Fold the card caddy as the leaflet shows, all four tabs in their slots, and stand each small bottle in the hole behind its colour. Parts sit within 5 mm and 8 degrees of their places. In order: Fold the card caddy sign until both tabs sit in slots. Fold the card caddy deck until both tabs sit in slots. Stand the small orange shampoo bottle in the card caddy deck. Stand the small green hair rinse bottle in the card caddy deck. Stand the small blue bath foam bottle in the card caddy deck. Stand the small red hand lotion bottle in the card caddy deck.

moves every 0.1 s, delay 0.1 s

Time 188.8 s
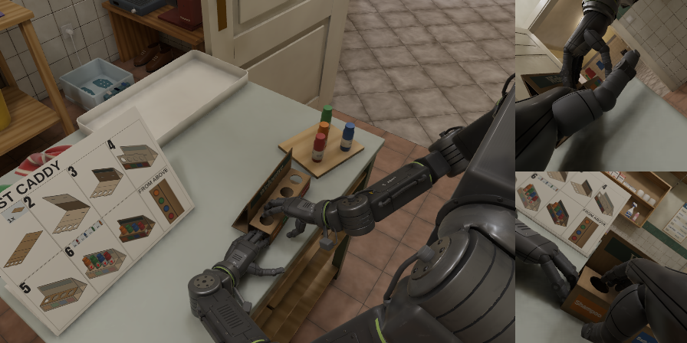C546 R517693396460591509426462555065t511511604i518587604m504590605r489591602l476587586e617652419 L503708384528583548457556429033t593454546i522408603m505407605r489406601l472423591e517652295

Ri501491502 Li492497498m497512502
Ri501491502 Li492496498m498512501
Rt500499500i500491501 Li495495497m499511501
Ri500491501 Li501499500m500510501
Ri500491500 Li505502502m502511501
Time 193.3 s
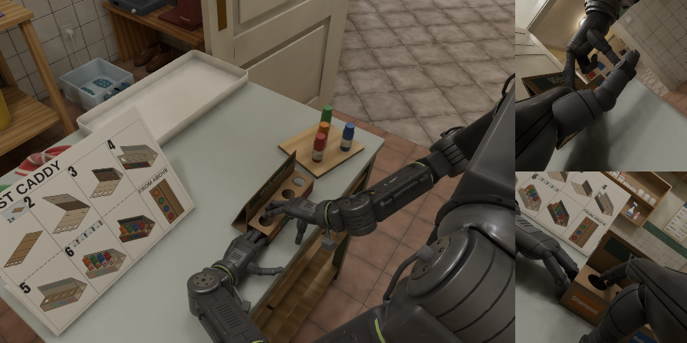C546 R518693396460591508426463555081t512489603i520589604m505589605r492534556l482532550e618652419 L502707384528584547456555429028t593454546i516414605m501413605r489406601l472423591e516652294

L490495485i503505502m502495500
L489495484i502500501m500497499
L488494483i500491498
L489494485i498490497e492494491
L492495488i498491497
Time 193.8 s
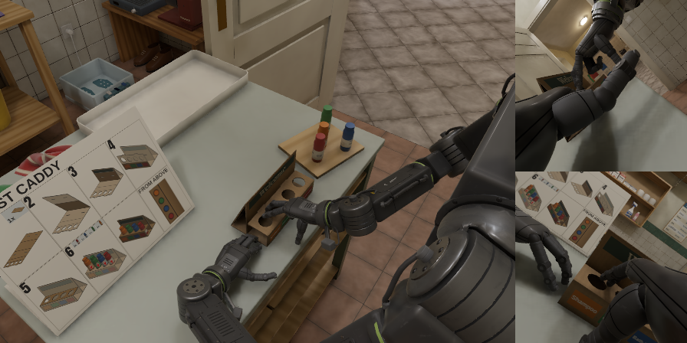C546 R518693396460591508426463555081t512489603i520589604m505589605r492534556l482532550e618652419 L498705378528584547456555429028t593454546i520418606m504407605r489406601l472423591e514651290

L495496492
Li500498499
L499499498
hold
hold
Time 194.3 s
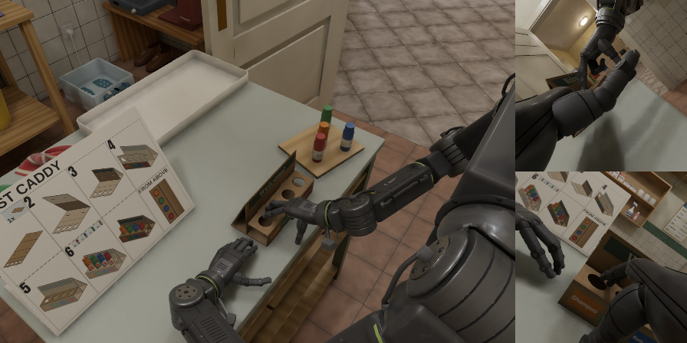C546 R518693396460591508426463555081t512489603i520589604m505589605r492534556l482532550e618652419 L495704375528584547456555429032t593454546i518411604m504407605r489406601l472423591e513649288

hold
L497498503498499501500t500500499
R500500500 L492496506496499502500
L487494509494498503500
L484493511493498504500t500499499
L482493512492497504500
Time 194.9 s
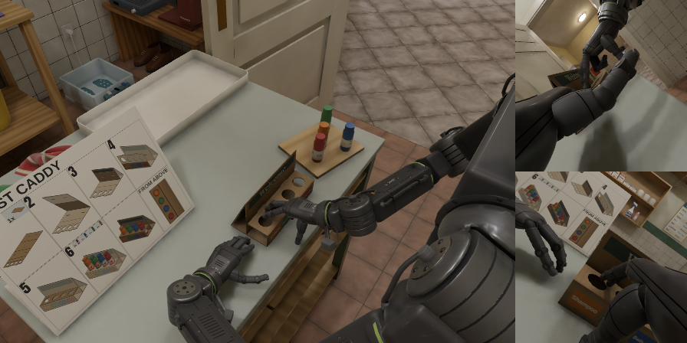C546 R518693396460591508426462555081t512489603i520589604m505589605r492534556l482532550e618652419 L493703377526586544456551426031t592453545i518412604m504407605r489406601l472423591e511648289

L480492513492497505500
R500500500 L479492513491496505500
R500499500m500500501 L479493514491496505500
Re496498503 L478493516490496506500
R499499500 L479494518490496506500
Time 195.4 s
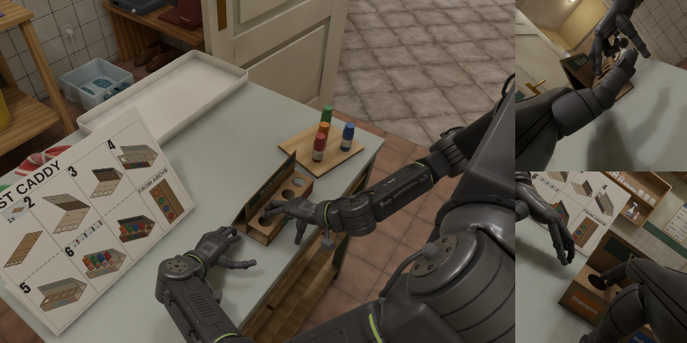C546 R518693396460591508426462555081t512489603i520589604m505590605r492534556l482532550e617652419 L484701381519592535457540419031t592453544i518411604m504407605r489406601l472423591e506645294

L479494519489496506500
L481495520489496506500
Rm500500499 L489497523491497505500
L498500525493498504500
R500499500 L506503525496498503500
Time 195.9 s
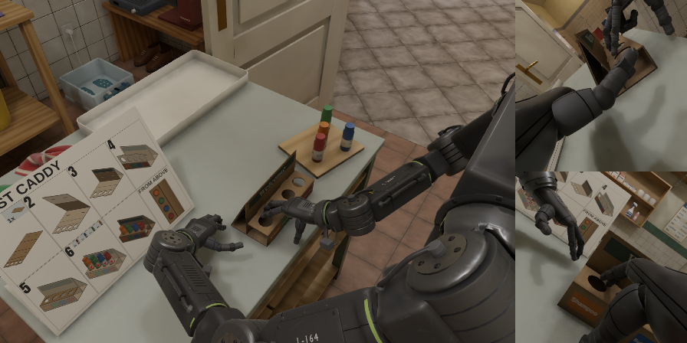C546 R517693396460591508426462555081t512489603i520589604m505589606r492534556l482532550e616652419 L476699389511597522459524412031t592453544i518411604m504407605r489406601l472423591e501640303

L510503524497499502500
R499499500 L512504521
L513504519
L514504514
L514504509
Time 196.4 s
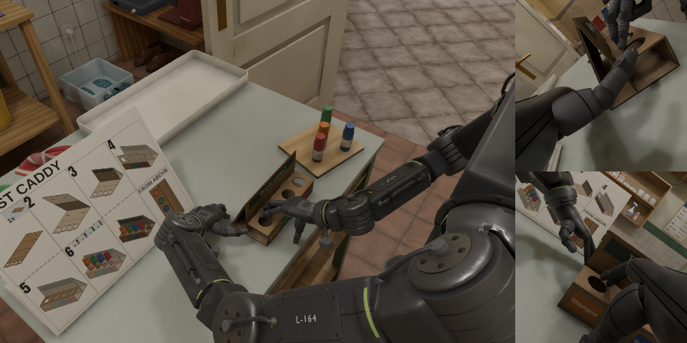C546 R517693396460591508426463555081t512489603i520589604m505589605r492534556l482532550e616652419 L479701398508598518459519411031t592453544i518411604m504407605r489406601l472423591e502639312

L512502505
hold
hold
hold
hold
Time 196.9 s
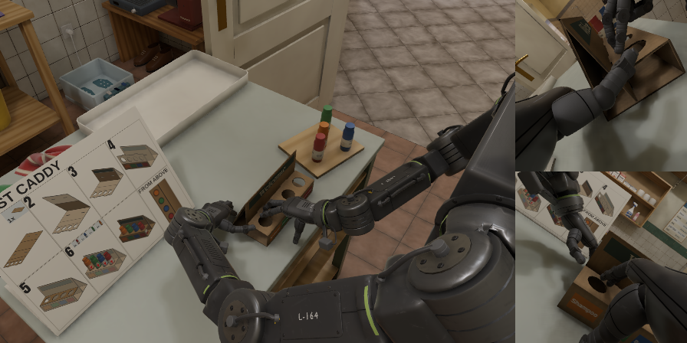C546 R517693396460591508426463555081t512489603i520589604m505589605r492534556l482532550e616652419 L483702401508598518459519411031t592453544i518410604m504407605r489406601l472423591e503640313

Rt503513502
Rt504522503
Rt503527503
Rt503529498
Rt503529495
Rt503527492
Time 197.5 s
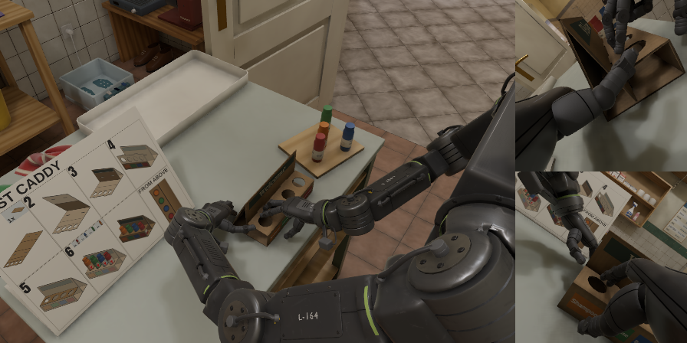C546 R517693396460591508426463555059t516518606i520589604m505589605r492534556l482532550e616652419 L483702401508598518459519411031t592453544i518410604m504407605r489406601l472423591e503640313

Rt503520493
hold
hold
hold
R500500500500500501500t500501500
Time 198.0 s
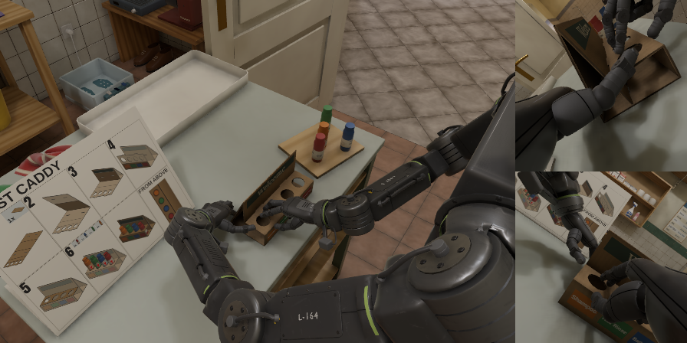C546 R517693396460591508426463555030t520547598i520589604m505589605r492534556l482532550e616652419 L483702401508598518459519411031t592453544i518410604m504407605r489406601l472423591e503640313

R500501500501500502500
R500501500502500504500t499501500
R500502500503500504500t498502498 Li500497499
R500502500503500505500t497504497 Li500496498
R500502500504500505500t497504497 Li501495498
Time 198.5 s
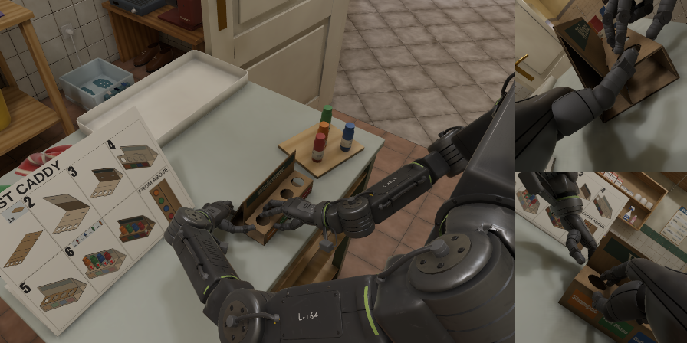C546 R517693396457590510427459555028t519549597i520589604m505589605r492534556l482532550e617652419 L483702401508598518459519411032t592453544i517409603m504407605r489406601l472423591e503640313

R500502500504500505500t497504496 Li502495498
R499502501503500505500
R497502502 Li503499499
R496500503501500502500t500500499 Li503503501
R496500503t500500501 Li503507503
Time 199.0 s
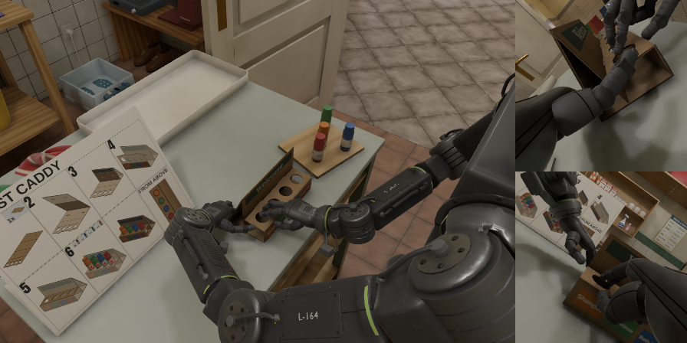C546 R516694397451586514430452553025t515552593i520589604m505590605r492534556l482532550e618653417 L483702401508598518460519411034t592453544i517405601m504407605r489406601l472423591e503640313

Rt500499502 Li504505503
Rt501500503 Li506505503
Rt501502502 Li507506502
Rt502504501 Li506507503
Rt502505499 Li507506502
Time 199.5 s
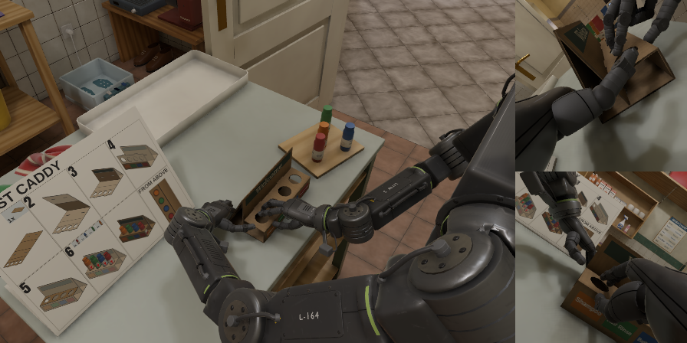C546 R515694397451586514430451552028t515549598i520589604m505590605r492534556l482532550e617653417 L482702401508598518460520410033t592453544i517407603m504407605r489406601l472423591e503640314

R498501501t503505497 L502501498
Rt503503497
R498501501t502499499 Li505503501
R498502501t501496500
L503502497499501501500i505502501
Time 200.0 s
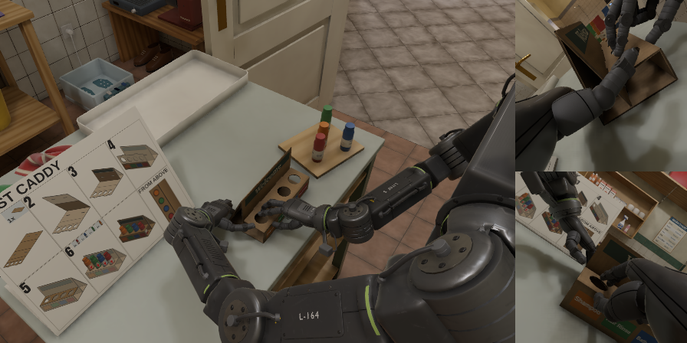C546 R515694397451586514430451552029t517548597i520589604m505590605r492534556l482532550e617653417 L482702401508598518461520410031t592453544i517410604m504407605r489406601l472423591e503640314

R499503500t500498499
R500502500t500503497
Rt500508495
Rt501513493
R500501501t501516492m500499501
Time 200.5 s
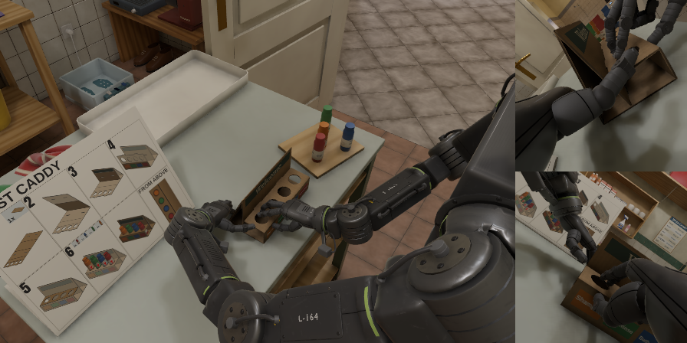C546 R515695397451586514430452552031t517547596i520589604m505591604r492534556l482532550e617653417 L482702401508598518461520410032t592453544i518409604m504407605r489406601l472423591e503641313

Rt500515493 L502502499
Rt500514493
Rt500510495 Li505503501
Rt501504498
hold
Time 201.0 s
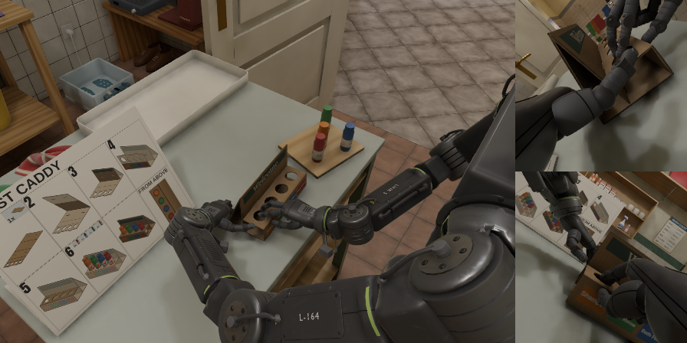C546 R516695397451586514430451552024t515555595i520589604m506594604r492534556l482532550e617653417 L482702401508598518461520410032t592453544i517409603m504407605r489406601l472423591e503640313

R499500501
R500500500
R501500499
R502500498t500493502
R503500497t500489503
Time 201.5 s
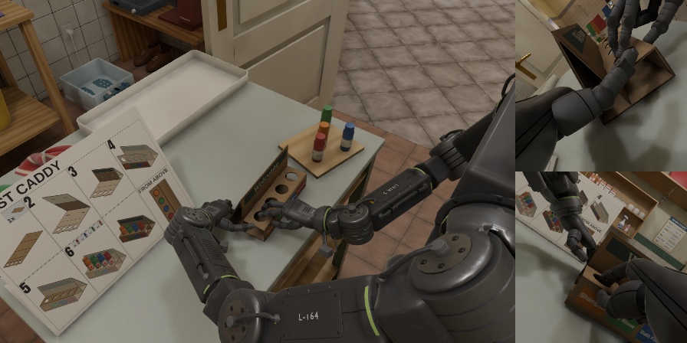C546 R516695397451586514430451552025t515554596i520589604m506592605r492534556l482532550e617653417 L482702401508598518461520410031t592453544i517410604m504407605r489406601l472423591e503640313

R504499497t500489503
R504499497t500490502
R504499497t501500500
R504498497t500505499
R505498496t500507498
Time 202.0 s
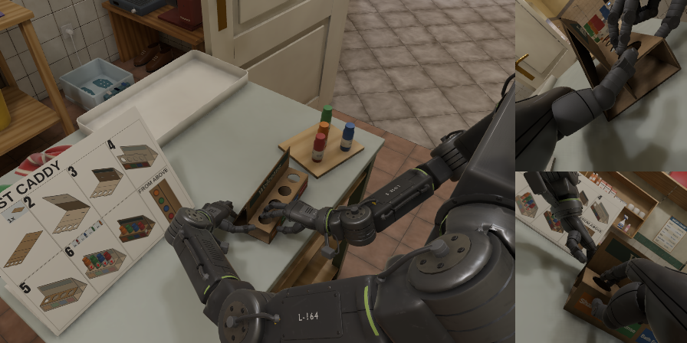C546 R517695396451586514430452552035t516542599i520589604m505590605r492534556l482532550e618654417 L483702401508598517460519410029t592453544i521414605m504407605r489406601l472423591e503641313

R506497496t500505499 L501499499
R505498496
hold
hold
hold
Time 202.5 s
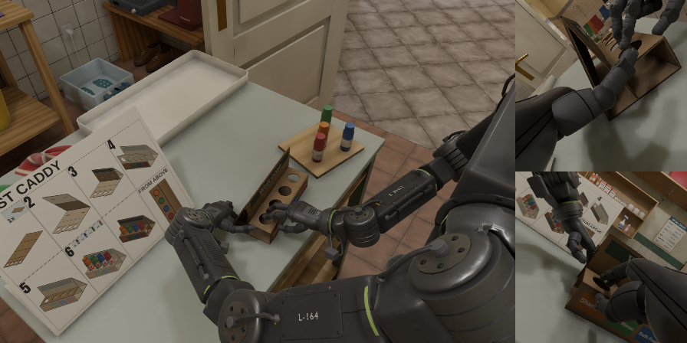C546 R518694395451586514430452552029t516548598i520589604m505590605r492534556l482532550e619654416 L483702401508598517460519410029t592453544i521415606m504407605r489406601l472423591e503641313

hold
R501497499 L501497500e498496501
R502492499e498491502 L501491499e498490501
R501483500e498482502 L501482499e498481501
R501474500e498475502 L501473499e499474500
R501466500e499471502 L501466500e498470499
R501465499e499471501 L501465500e498470499
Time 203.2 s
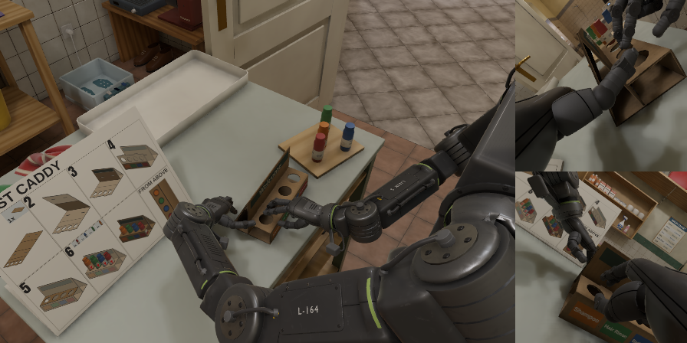C546 R518689395451586514430452553029t516548598i520589604m505590605r492534556l482532550e619649417 L483697401508598517460519410029t592453544i522415606m504407605r489406601l472423591e503636313

R501467500e499472501 L501467500e499471500
R501471500e499472500 L501471499e500472501
R501472500e499472500 L501472499e500472501
R501474500e499472500 L501473499e501472502
R501478499e498473498 L501478499e502473505
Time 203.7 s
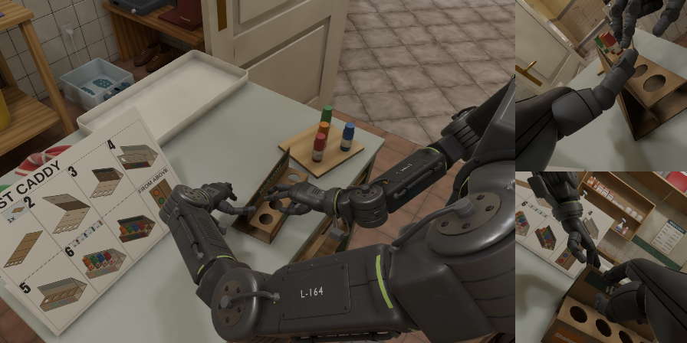C546 R518676395451586514430452553029t516548598i520589604m505590605r492534556l482532550e619638417 L483684401508598517460519410029t592453544i522415606m504407605r489406601l472423591e502624312

L501486499
hold
hold
hold
R506497508498502500500t498485505i500497501m500497500 L499500496501497500500t501501498
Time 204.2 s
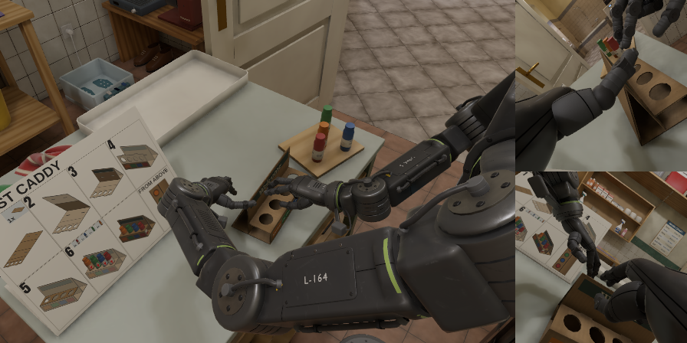C546 R519672395451586514430452552029t516548598i520589604m505590605r492534556l482532550e619631417 L483680401508598517460519410029t592453544i522414605m504407605r489406601l472423591e503618313

R511495516496503500500t497462507i500492501m500492500 L499501492501494500500
R517494525493504500500i500489501m500488500 L498502487501490500500
R520492529492505501500i500488500m500488500 L497502485501488500500t501500499
R522493532491506500500i500489500m500488500e523483521 L497502483502486500500
R522492534490506500500t500500499i500502500m500501500 L496503482502485499500t501500499
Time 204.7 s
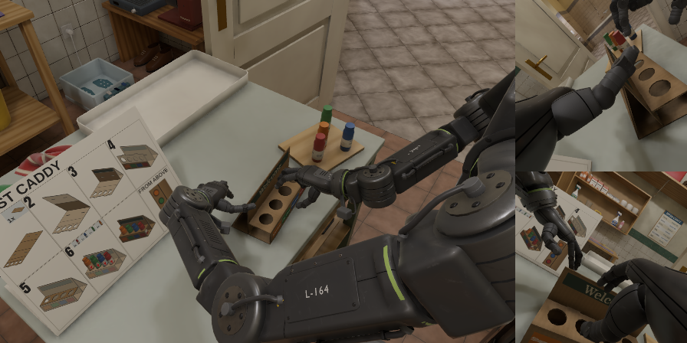C546 R524670403452587510432456559051t513512605i520575606m505576605r492534556l482532550e624629421 L481681397506598519469520407030t594453542i522414605m504407605r489406601l472423591e503619307

R522492536490507500500t501510499i500500501m500500499r500500498l500500498 L495503481502484499500t501501498
R523491539490507501500t500498500i500497500m500496500r500500499l500501500 L495503481502484499500t501502498
R525492541489507501500i500496499m500495500e525475524 L495503480502484500500
R526492542489507500500i500499499m500496500r500500501l500500501 L496503480502485500500
R527491543488507500500t500499500m500499500 L497503481502485500500t500499500
